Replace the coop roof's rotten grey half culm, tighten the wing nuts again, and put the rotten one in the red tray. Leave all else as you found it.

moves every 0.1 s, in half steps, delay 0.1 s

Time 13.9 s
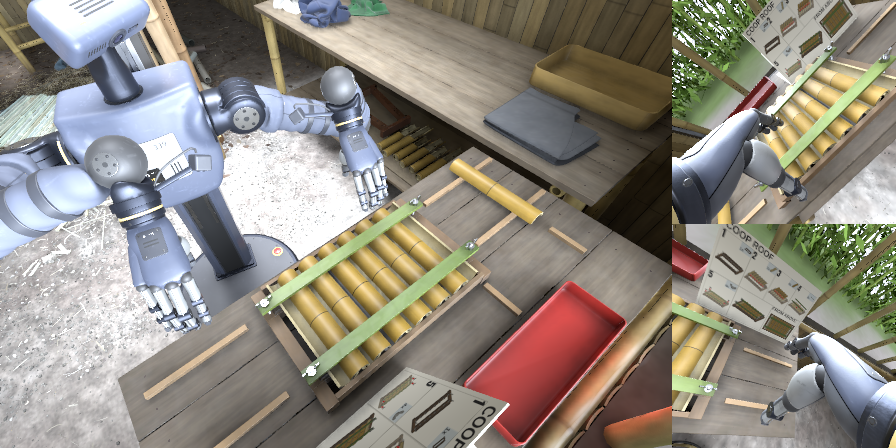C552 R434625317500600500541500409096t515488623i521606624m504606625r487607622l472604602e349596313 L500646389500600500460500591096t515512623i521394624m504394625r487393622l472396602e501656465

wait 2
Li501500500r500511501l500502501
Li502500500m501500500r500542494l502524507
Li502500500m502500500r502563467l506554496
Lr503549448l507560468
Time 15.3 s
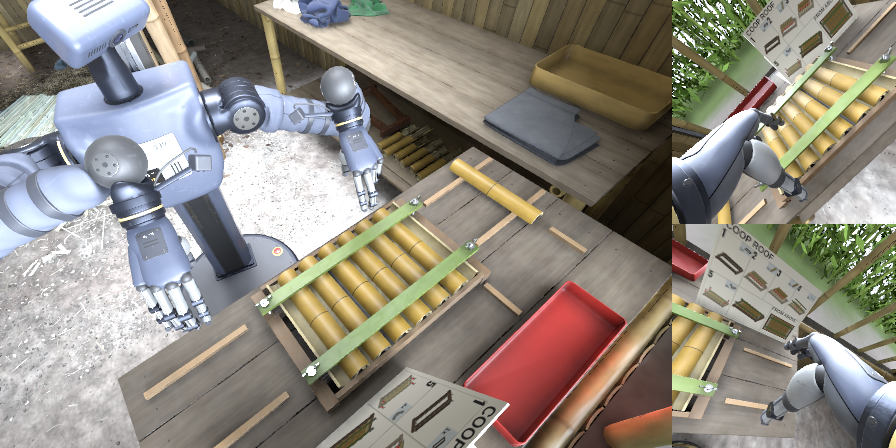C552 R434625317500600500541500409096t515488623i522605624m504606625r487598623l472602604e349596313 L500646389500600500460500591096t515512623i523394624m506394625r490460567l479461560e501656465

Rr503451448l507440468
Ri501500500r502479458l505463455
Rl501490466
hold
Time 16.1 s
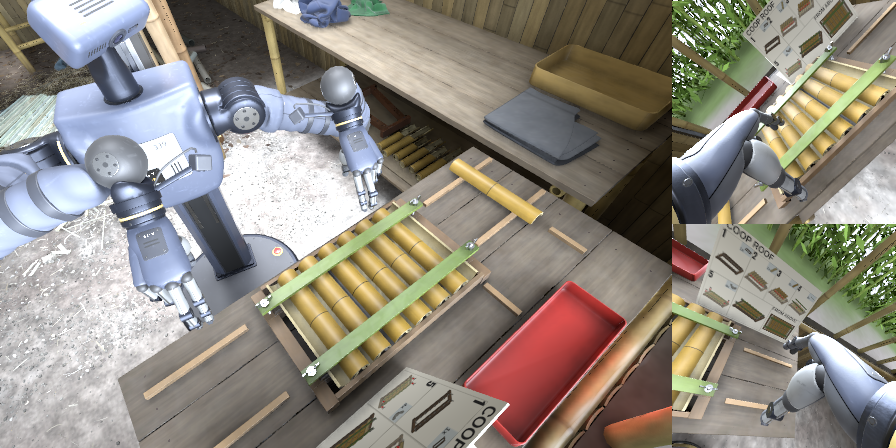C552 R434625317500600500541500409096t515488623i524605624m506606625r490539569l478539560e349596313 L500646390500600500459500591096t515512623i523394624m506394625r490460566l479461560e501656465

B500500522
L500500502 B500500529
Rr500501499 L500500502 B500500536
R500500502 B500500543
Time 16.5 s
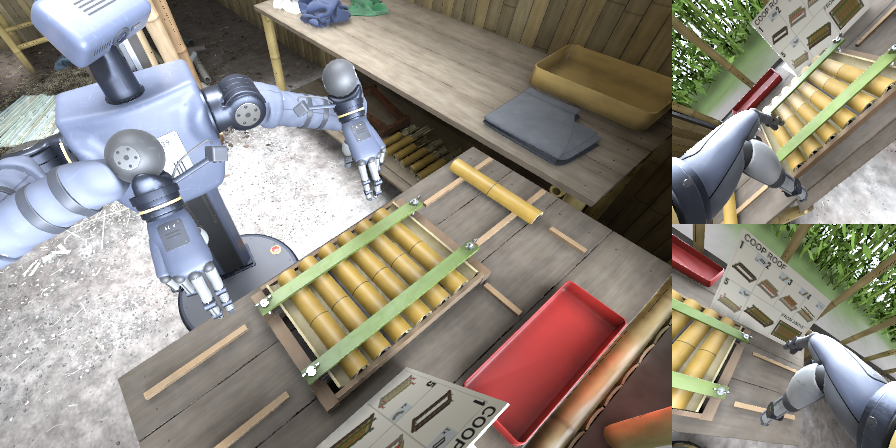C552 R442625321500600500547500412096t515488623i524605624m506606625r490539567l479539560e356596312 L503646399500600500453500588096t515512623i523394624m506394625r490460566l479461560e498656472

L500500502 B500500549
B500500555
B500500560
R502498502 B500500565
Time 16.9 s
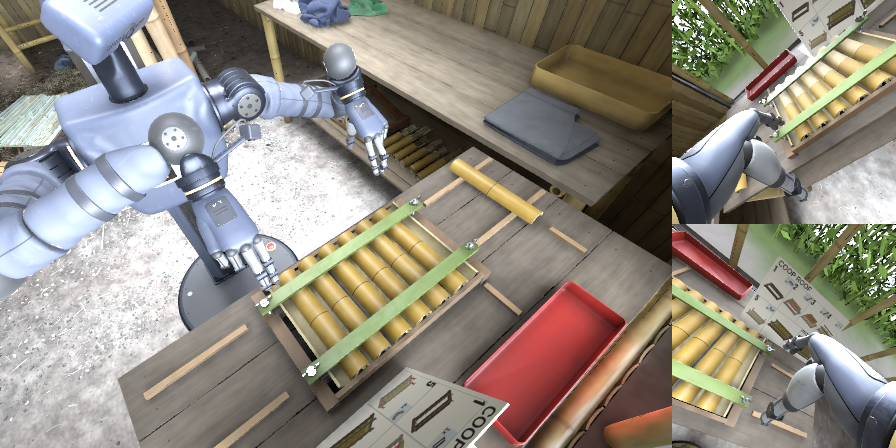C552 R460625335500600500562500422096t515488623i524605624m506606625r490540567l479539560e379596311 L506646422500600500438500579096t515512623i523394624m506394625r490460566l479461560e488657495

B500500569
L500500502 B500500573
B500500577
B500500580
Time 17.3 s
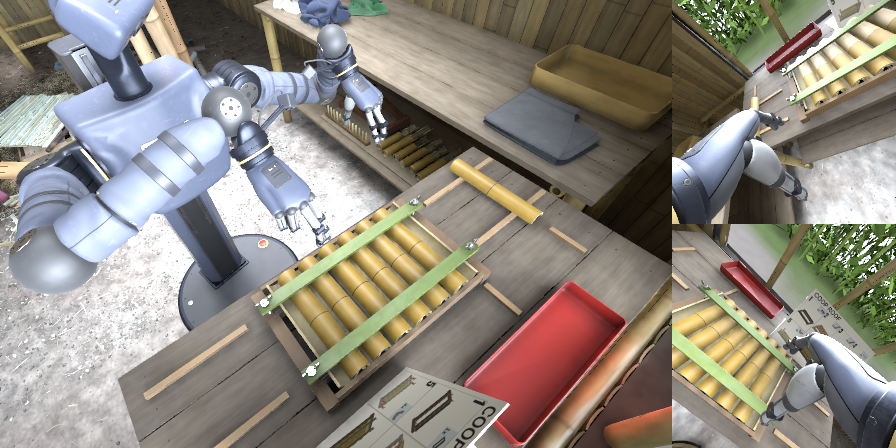C552 R476625353500600500576500434096t515488623i524605624m506606625r490540567l479539560e397596313 L505646447500600500425500566096t515512623i523394624m506394625r490460566l479461560e476657512

B500500582
L498498500 B500500584
B500500585
B500500586
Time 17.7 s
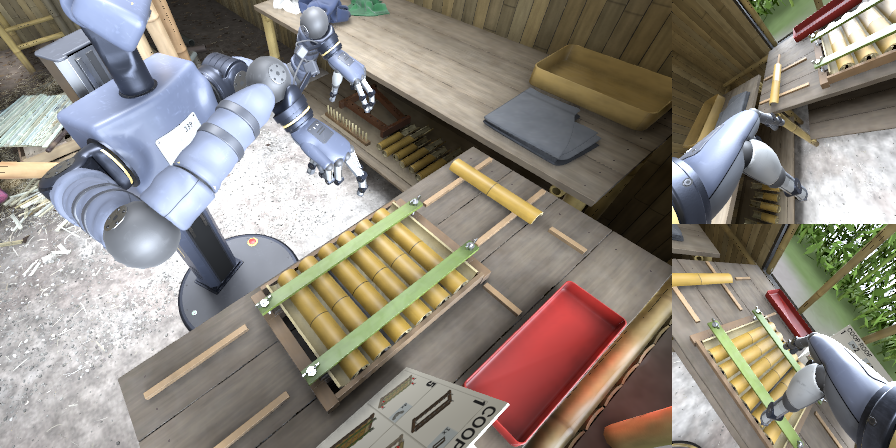C552 R492625380500600500589500455096t515488623i524605624m506606625r490540567l479539560e425596322 L497646479500600500411500545096t515512623i523394624m506394625r490460566l479461560e452657534

R498500500 B500500585
B500500584
B500500583
B500500581
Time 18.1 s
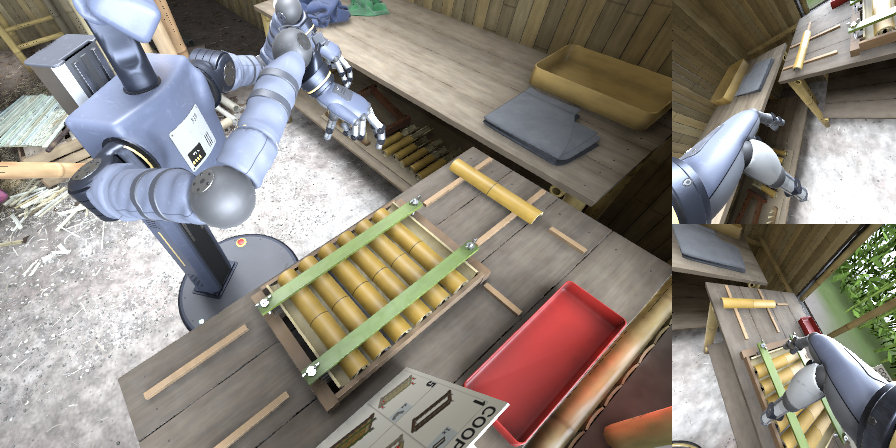C552 R500625412500600500598500479096t515488623i524605624m506606625r490540567l479539560e450596339 L480646508500600500402500521096t515512623i523394624m506394625r490460566l479461560e423657551

B500500578
B500500574
B500500571
B500500566
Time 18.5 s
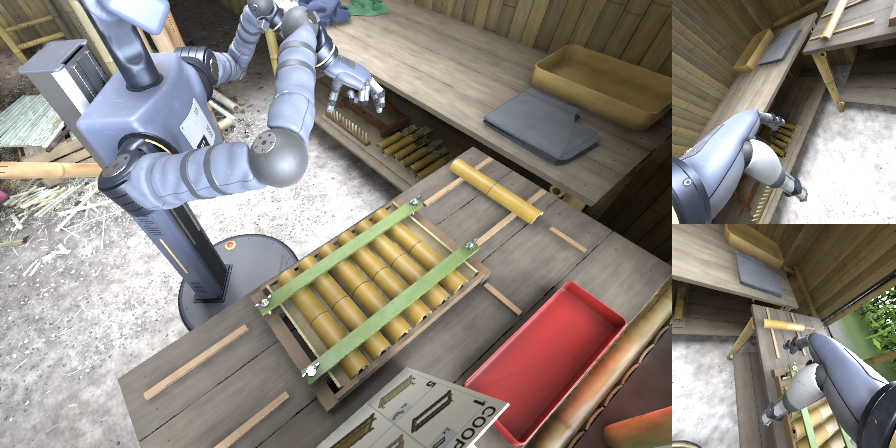C552 R500625444500600500600500505096t515488623i524605624m506606625r490540567l479539560e473596364 L457646532500600500400500496096t515512623i523394624m506394625r490460566l479461560e387657560

B500500561
B500500555
R502500498 L502500498 B500500550
B500500544
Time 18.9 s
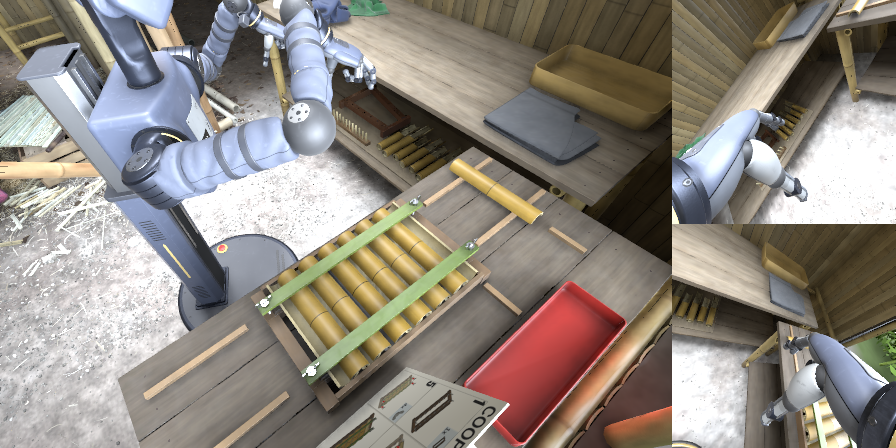C552 R497625463500600500598500520096t515488623i524605624m506606625r490540567l479539560e480596378 L440646544500600500402500480096t515512623i523394624m506394625r490460566l479461560e369657560

B500500537
R500500498 B500500530
B500500524
B500500517
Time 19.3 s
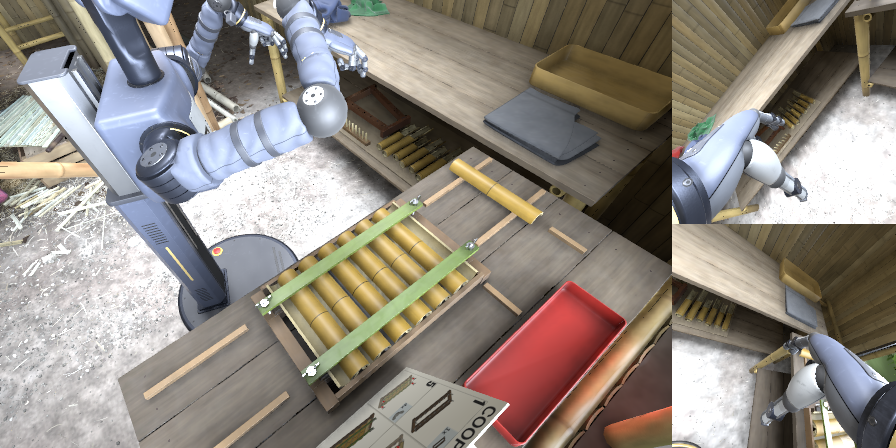C552 R492625476500600500595500530096t515488623i524605624m506606625r490540567l479539560e486596390 L427646550500600500405500470096t515512623i523394624m506394625r490460566l479461560e354657559

R502500498 L502500498 B500500509
B503500502
B514500499
B530500499
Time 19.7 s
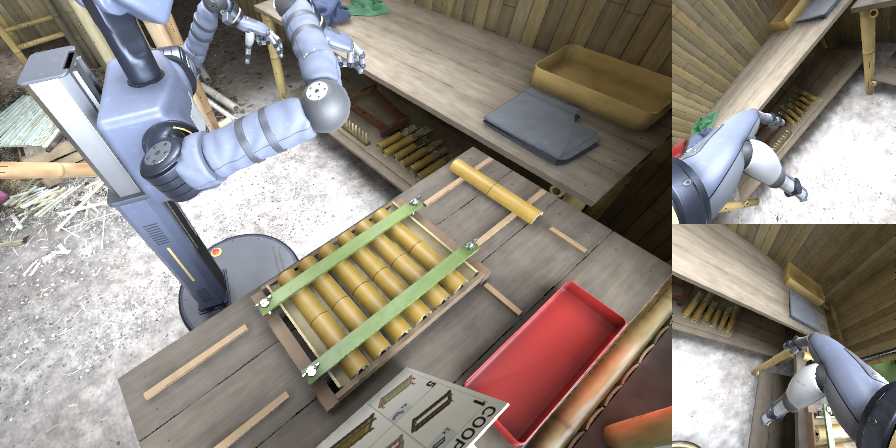C552 R493625479500600500595500532096t515488623i524605624m506606625r490540567l479539560e489596394 L426646551501600500405501468096t515512623i523394624m506394625r490460566l479461560e352657559

R509504502 B544500499
B552500499
B553500499
B548500500
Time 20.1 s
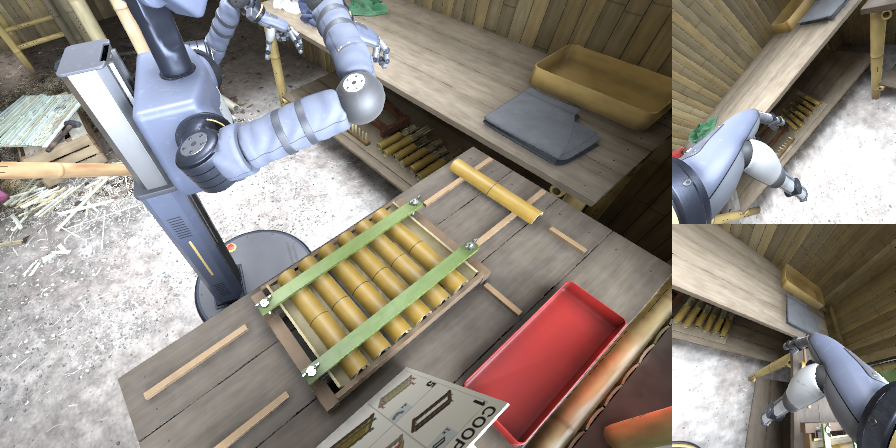C552 R511626485500600500595500532096t515488623i524605624m506606625r490540567l479539560e503596399 L444647558500600500405500468096t515512623i523394624m506394625r490460566l479461560e366657564

B536500500
L496498499 B521500500
hold
hold
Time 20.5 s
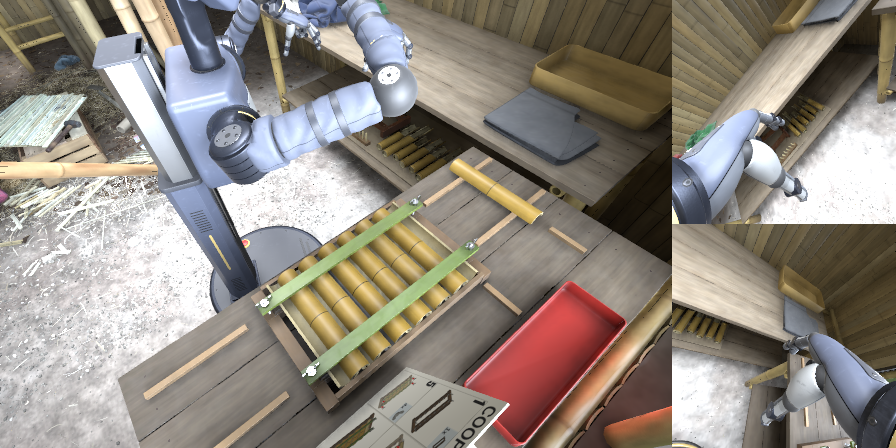C552 R524626489499600500595501532096t515488623i524605624m506606625r490540567l479539560e518596404 L458647562500600500405499468096t515512623i523394624m506394625r490460566l479461560e381656569

hold
hold
hold
hold
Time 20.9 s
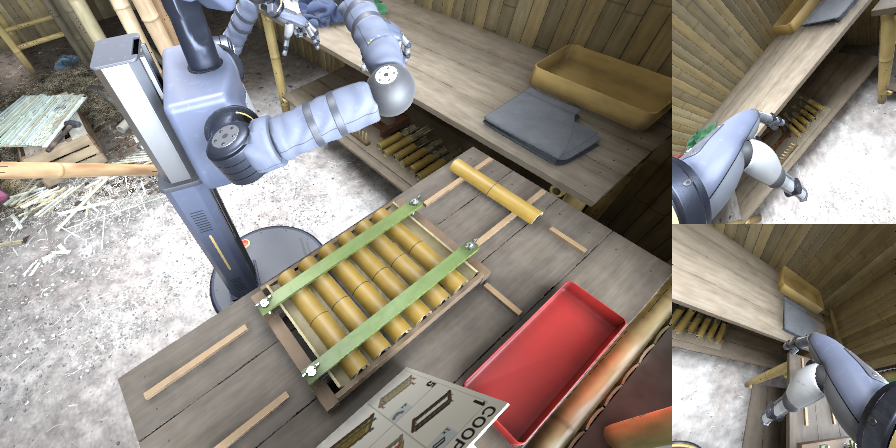C552 R523625489500600500595500532096t515488623i524605624m506606625r490540567l479539560e518596404 L457646562500600500405500468096t515512623i523394624m506394625r490460566l479461560e381657569

hold
hold
B500500496
B500500489
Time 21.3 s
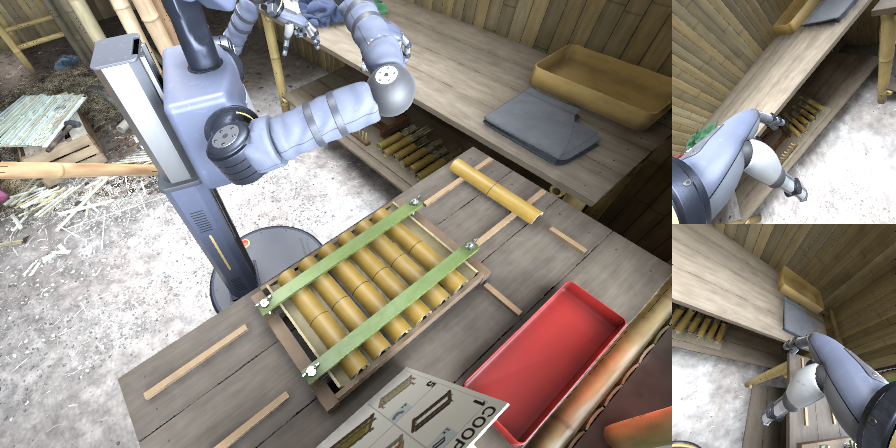C552 R523625489500600500595500532096t515488623i524605624m506606625r490540567l479539560e518596404 L456646561500600500405500468096t515512623i523394624m506394625r490460566l479461560e381657569

B500500480
B500500472
L502500498 B500500465
R502500498 B500500458
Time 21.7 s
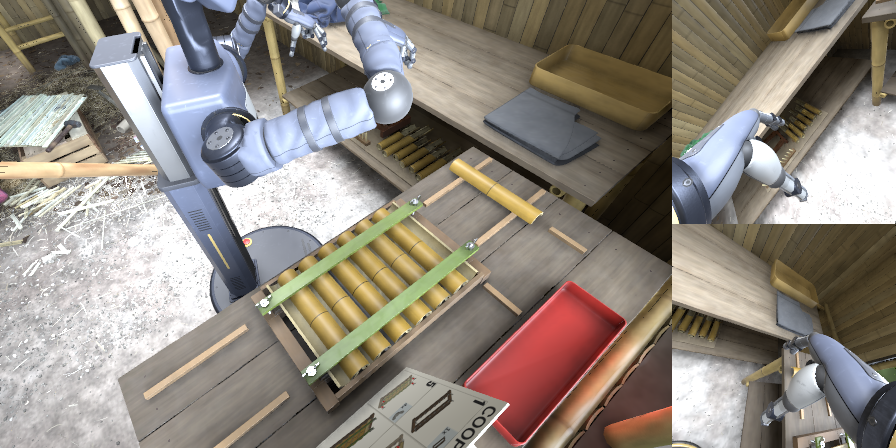C552 R526625481500600500597500526096t515488623i524605624m506606625r490540567l479539560e516596398 L464646558500600500403500474096t515512623i523394624m506394625r490460566l479461560e388657570

B500500451
L502498498 B500500444
R499500496 B500500438
B500500433
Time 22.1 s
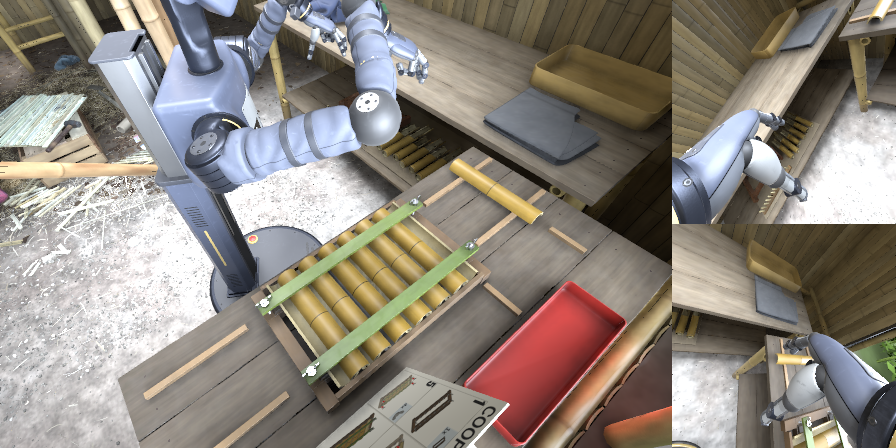C552 R531625462500600500599500511096t515488623i524605624m506606625r490540567l479539560e509596383 L482646547500600500401500489096t515512623i523394624m506394625r490460566l479461560e407656571

B500500429
B500500425
B500500422
B500500419
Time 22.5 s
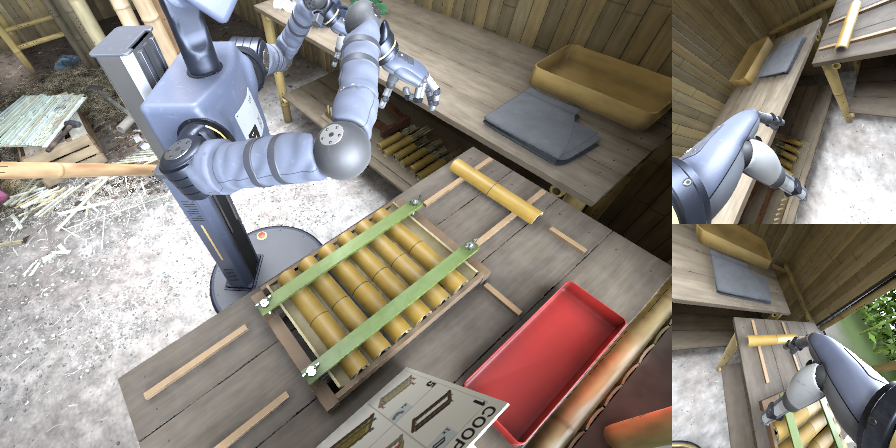C552 R533625434500600500599500489096t515488623i524605624m506606625r490540567l479539560e495596362 L504646528500600500401500511096t515512623i523394624m506394625r490460566l479461560e435656568

B500500417
B500500416
L500500498 B500500416
B500500416
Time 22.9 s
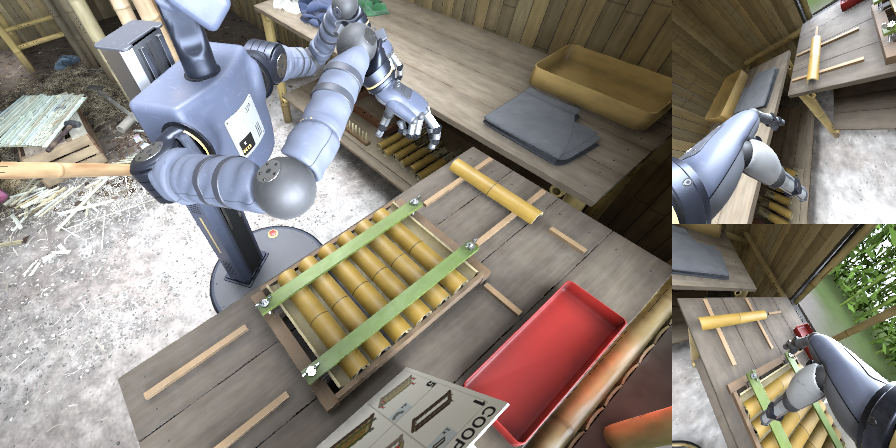C552 R527625403500600500594500465096t515488623i524605624m506606625r490540567l479539560e473596342 L522646501500600500406500535096t515512623i523394624m506394625r490460566l479461560e465656557

B500500417
B500500419
B500500422
B500500426
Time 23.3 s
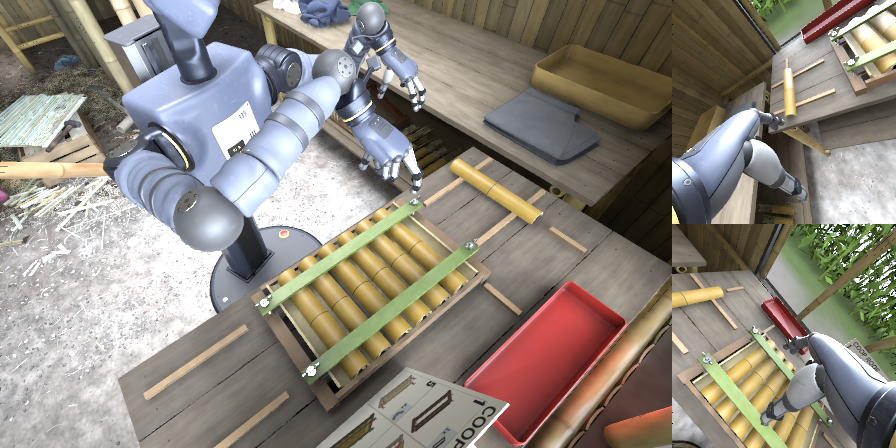C552 R515625374500600500582500443096t515488623i524605624m506606625r490540567l479539560e447596329 L534646471500600500418500557096t515512623i523394624m506394625r490460566l479461560e492656539

B500500431
B500500436
L500500502 B500500441
B500500447
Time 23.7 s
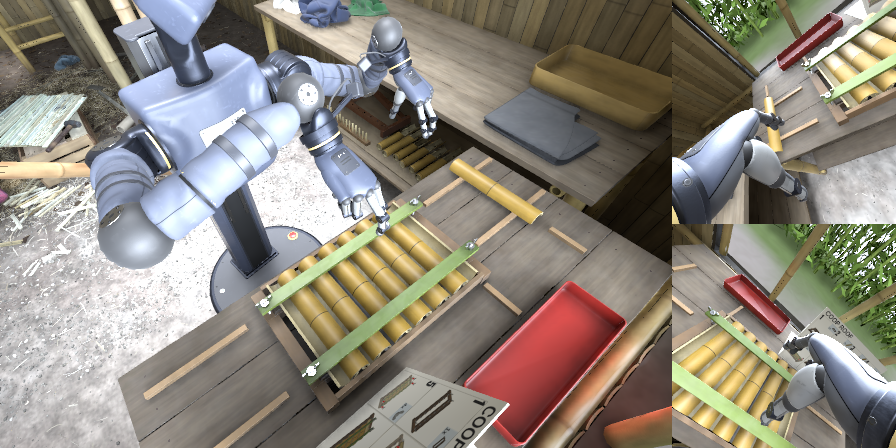C552 R499625354500600500569500428096t515488623i524605624m506606625r490540567l479539560e423596322 L538646444500600500431500573096t515512623i523394624m506394625r490460566l479461560e511656518

B500500454
B500500461
L500500502 B500500468
R502500502 B500500475
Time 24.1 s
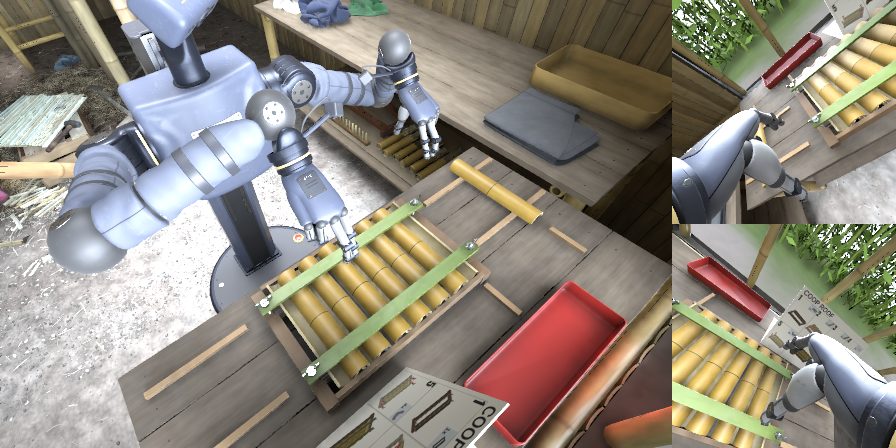C552 R487625342500600500559500419096t515488623i524605624m506606625r490540567l479539560e406596321 L537646427500600500441500581096t515512623i523394624m506394625r490460566l479461560e521656502

B500500483
R502500502 L499500504 B500500492
hold
L500500502
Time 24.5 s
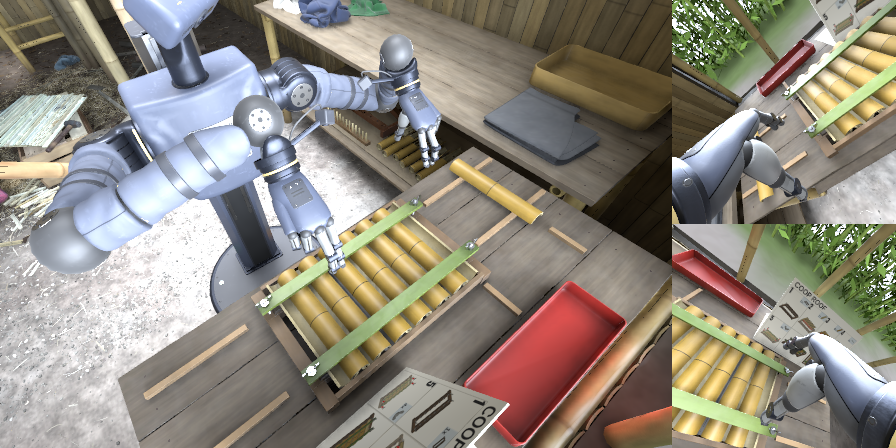C552 R483625339500600500555500417096t515488623i524605624m506606625r490540567l479539560e400596321 L536646422500600500445500583096t515512623i523394624m506394625r490460566l479461560e524657496

hold
L500498498
hold
hold
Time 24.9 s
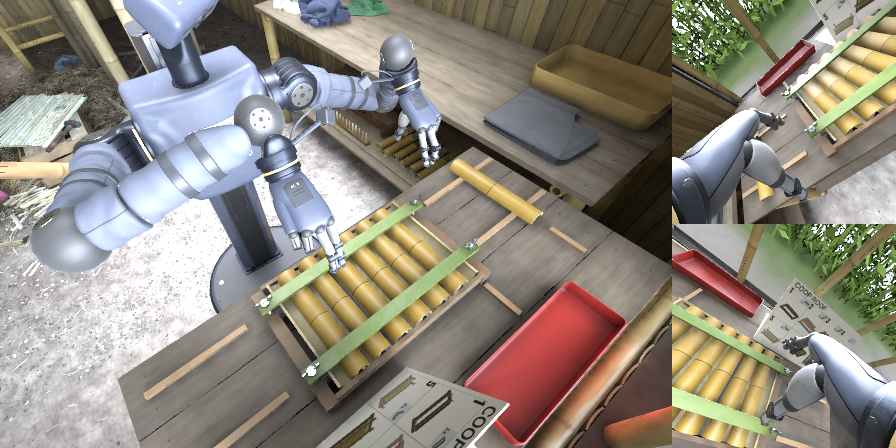C552 R483625339500600500555500417096t515488623i524605624m506606625r490540567l479539560e400596321 L536646422500600500445500583096t515512623i523394624m506394625r490460566l479461560e524657496

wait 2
R501502504504500499500
R503508512511500495500e495504497
R504512520519500494500e493506495
R504514528525502492500e490506494
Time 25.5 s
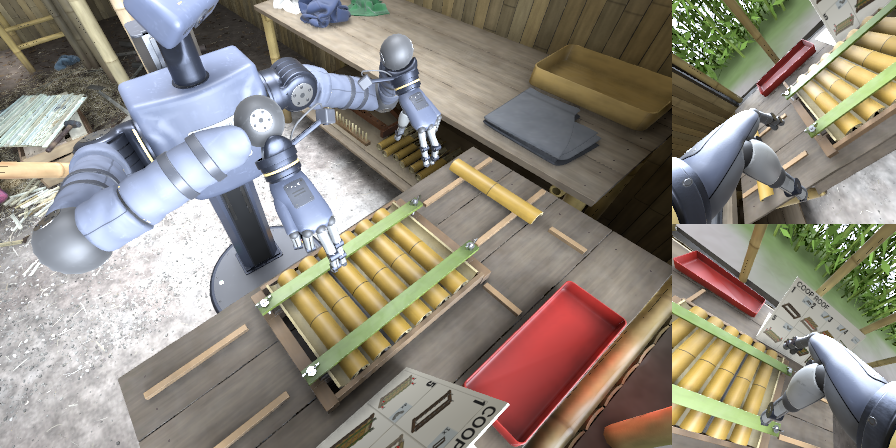C552 R484627341502600506555503417096t515488623i524605624m506606625r490540567l479539560e399597321 L536646422500600500445500583096t515512623i523394624m506394625r490460566l479461560e524656496

R506516536533502491500e490512492
R506516546541504489500e485516489
R505514556550506487500e481518488
R504508563558510485500e477518487
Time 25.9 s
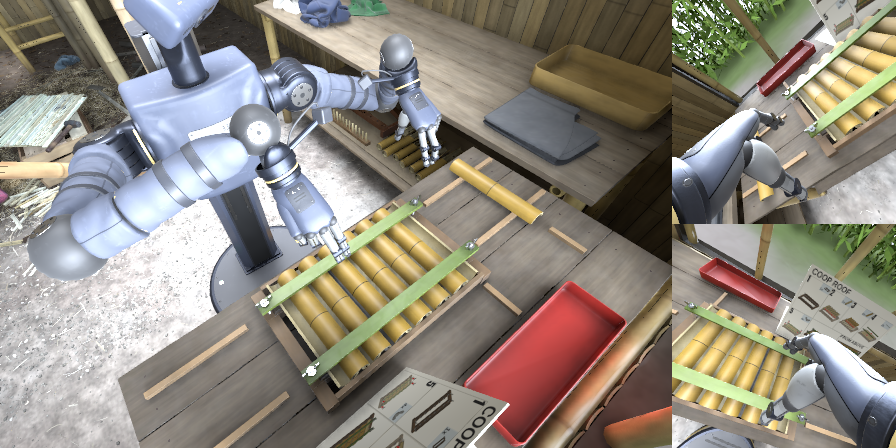C552 R485630349508596527555518418096t515488623i524605624m506606625r490540567l479539560e398599320 L536646422500600500445500583096t515512623i523394624m506394625r490460566l479461560e524656496

R503498567565512487500e477520487
R502488571574516490500e477524487
R500474574582522492500e472528486
R499460570589526494500e470528486
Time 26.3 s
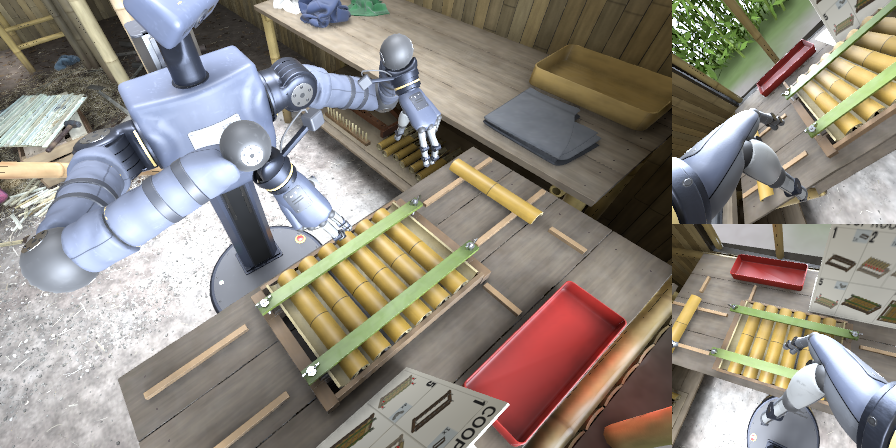C552 R487628367523567571549555433096t515488623i524605624m506606625r490540567l479539560e391604316 L536646422500600500445500583096t515512623i523394624m506394625r490460566l479461560e524656496

R497444560596528499500e466532485
R498430546604532505500e466532487
R500418527611536510500e462532488
R501412506615538517500e463532490
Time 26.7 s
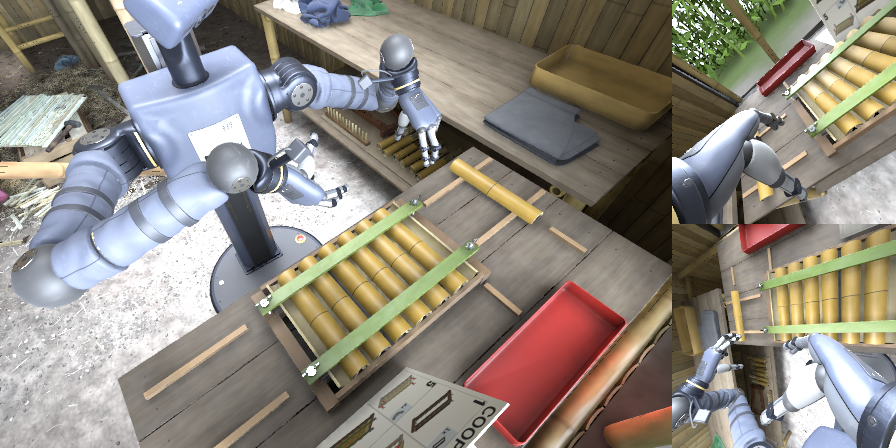C552 R487615379539515591539587469096t515488623i524605624m506606625r490540567l479539560e386609314 L536646422500600500445500583096t515512623i523394624m506394625r490460566l479461560e524656496

R502410481618536523500e459530491
R505414460623536528500e459528493
R509424441624536533500e462524494
R512438428625536537500e469516497
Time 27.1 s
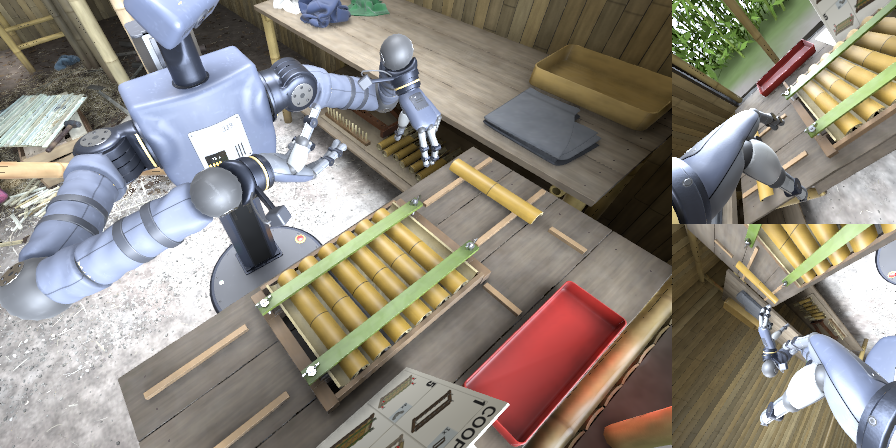C552 R489594375565454560525588541096t515488623i524605624m506606625r490540567l479539560e378614312 L536646422500600500445500583096t515512623i523394624m506394625r490460566l479461560e524657496

R513456419623534538500e467506497
R510480416620532541500e469498499
R507504414618532543500
R501528416616532541500
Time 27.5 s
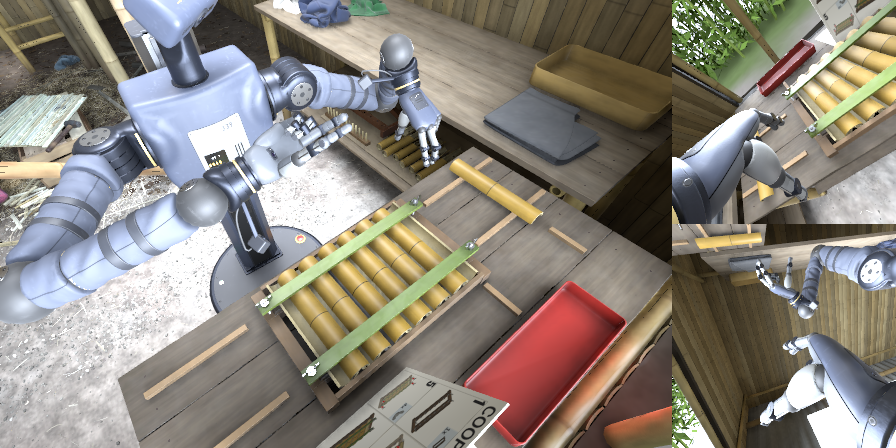C552 R492584356588453492524530592096t515488623i524605624m506606625r490540567l479539560e371615311 L536646422500600500445500583096t515512623i523394624m506394625r490460566l479461560e524657496

R496548421612534540500
R486568427608536541500e476492501
R476582438603538540500e474486502
R466590450597540540500e474486502
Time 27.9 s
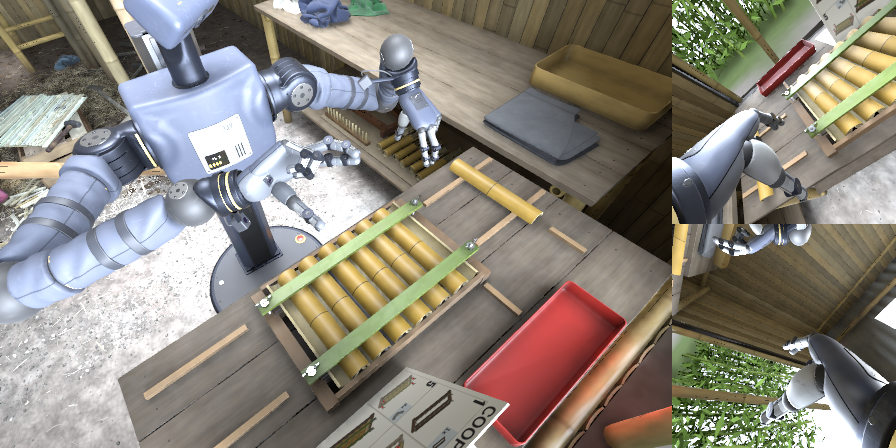C552 R491598335585516449553458574096t515488623i524605624m506606625r490540567l479539560e364613312 L537646422500600500445500583096t515512623i523394624m506394625r490460566l479461560e524656496

R457596463591542539500e480492502
R447596473583544539500e480492502
R441594483574544537500e480490502
R435588492566542536500e480490502
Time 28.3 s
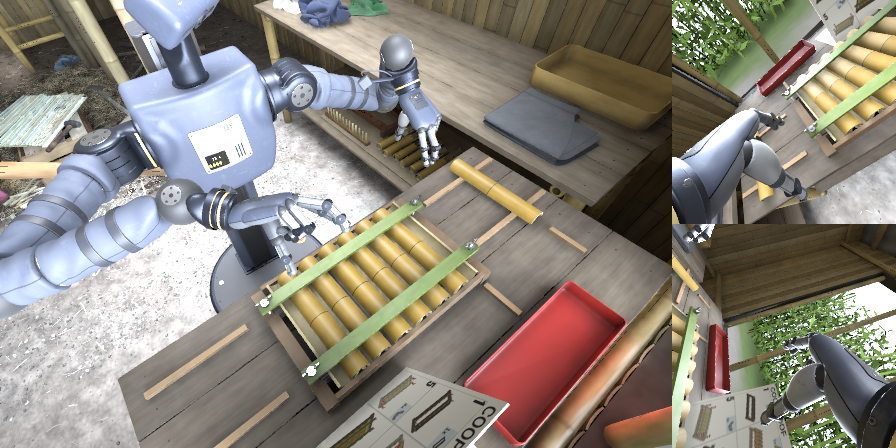C552 R482619328560565454579445526096t515488623i524605624m506606625r490540567l479539560e361613312 L536646422500600500445500583096t515512623i523394624m506394625r490460566l479461560e524657496

R433578501557540536500e486490503
R434570507551540534500e490494502
R434562509542538532500e486494501
R439550512535532527500
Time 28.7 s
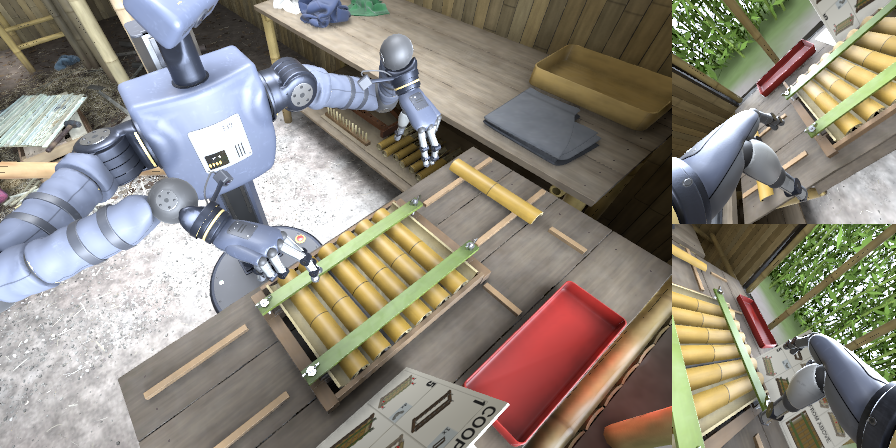C552 R466637329528593476592466478096t515488623i524605624m506606625r490540567l479539560e357611313 L536646422500600500445500583096t515512623i523394624m506394625r490460566l479461560e524657496

R445540512528528524500
R451532511523524521500
R461524509517518519500
R471516509511514514500
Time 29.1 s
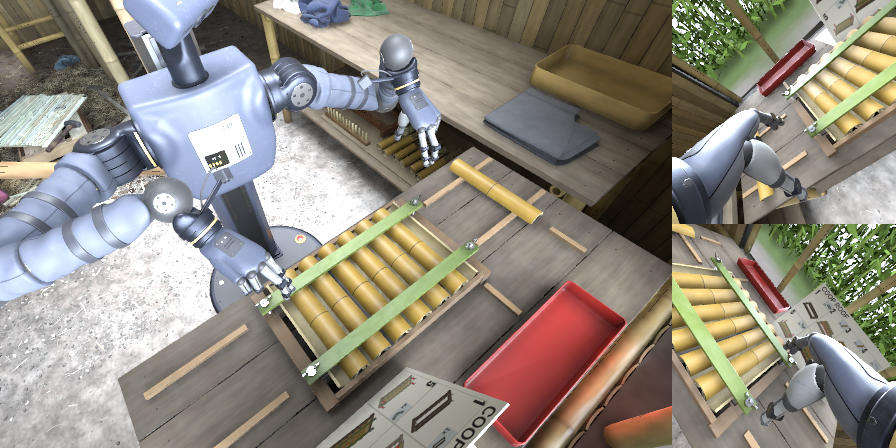C552 R453647332508600494588491453096t515488623i524605624m506606625r490540567l479539560e354611313 L536646422500600500445500583096t515512623i523394624m506394625r490460566l479461560e524656496

R483510506508508508500
R492504502503504505500
hold
R500500500500500500500
